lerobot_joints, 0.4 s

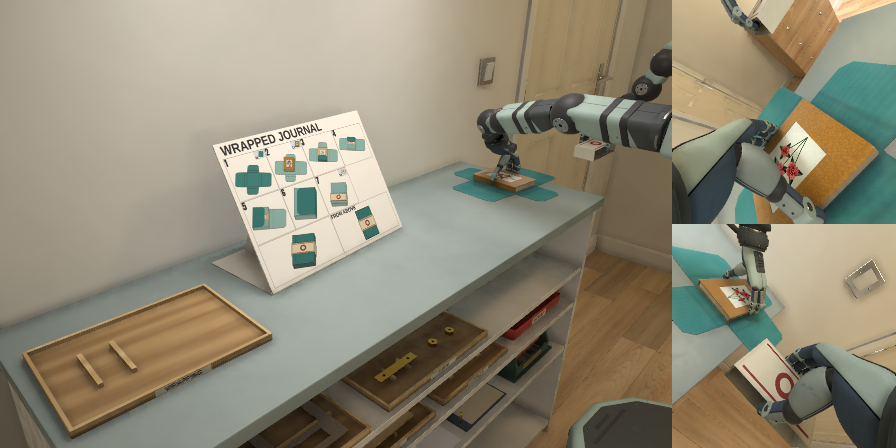R joints 152 29 29 134 39 13 -3, 452 -190 977, 0 0 -100, 100 0 0, 45, tips 12 9 104, 17 71 105, 3 62 105, -10 65 102. L joints 95 -4 30 31 -12 -61 -78, 620 -13 879, 3 2 -100, 7 100 2, 81, tips 13 19 99, 18 -94 101, 3 -93 104, -10 -93 102. Torso joints 705. Base. Camera -174 1372 1397, 68 -61 -40, -67 -75 0
{"right_j1.pos": 152.2, "right_j2.pos": 29.0, "right_j3.pos": 28.7, "right_j4.pos": 134.1, "right_j5.pos": 38.8, "right_j6.pos": 12.7, "right_j7.pos": -3.3, "right_grip.pos": 55, "right_thumb_x.pos": 12.2, "right_thumb_y.pos": 9.4, "right_thumb_z.pos": 104.3, "right_index_x.pos": 17.3, "right_index_y.pos": 71.3, "right_index_z.pos": 105.2, "right_middle_x.pos": 3.2, "right_middle_y.pos": 62.0, "right_middle_z.pos": 105.0, "right_ring_x.pos": -10.4, "right_ring_y.pos": 65.4, "right_ring_z.pos": 102.0, "left_j1.pos": 95.1, "left_j2.pos": -4.3, "left_j3.pos": 30.4, "left_j4.pos": 31.3, "left_j5.pos": -11.8, "left_j6.pos": -61.0, "left_j7.pos": -77.8, "left_grip.pos": 100, "left_thumb_x.pos": 12.5, "left_thumb_y.pos": 19.2, "left_thumb_z.pos": 99.1, "left_index_x.pos": 18.2, "left_index_y.pos": -94.3, "left_index_z.pos": 101.1, "left_middle_x.pos": 3.4, "left_middle_y.pos": -93.1, "left_middle_z.pos": 103.9, "left_ring_x.pos": -10.4, "left_ring_y.pos": -92.9, "left_ring_z.pos": 101.7, "t1.pos": 705.0, "forward.pos": 0.0, "left.pos": 0.0, "turn_left.pos": 0.0}

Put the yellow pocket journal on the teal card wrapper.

{"right_j1.pos": 152.3, "right_j2.pos": 29.0, "right_j3.pos": 28.7, "right_j4.pos": 134.1, "right_j5.pos": 38.8, "right_j6.pos": 12.8, "right_j7.pos": -3.3, "right_grip.pos": 37, "right_thumb_x.pos": 11.7, "right_thumb_y.pos": 15.5, "right_thumb_z.pos": 104.1, "right_index_x.pos": 17.2, "right_index_y.pos": 69.4, "right_index_z.pos": 105.3, "right_middle_x.pos": 3.4, "right_middle_y.pos": 59.1, "right_middle_z.pos": 104.8, "right_ring_x.pos": -10.3, "right_ring_y.pos": 64.6, "right_ring_z.pos": 102.0, "left_j1.pos": 94.3, "left_j2.pos": -4.6, "left_j3.pos": 30.4, "left_j4.pos": 30.1, "left_j5.pos": -11.7, "left_j6.pos": -61.3, "left_j7.pos": -78.0, "left_grip.pos": 100, "left_thumb_x.pos": 8.4, "left_thumb_y.pos": -1.8, "left_thumb_z.pos": 104.1, "left_index_x.pos": 18.7, "left_index_y.pos": -85.2, "left_index_z.pos": 104.1, "left_middle_x.pos": 3.2, "left_middle_y.pos": -82.2, "left_middle_z.pos": 105.4, "left_ring_x.pos": -9.6, "left_ring_y.pos": -82.5, "left_ring_z.pos": 104.7, "t1.pos": 705.0, "forward.pos": -0.1, "left.pos": -0.2, "turn_left.pos": 0.0}
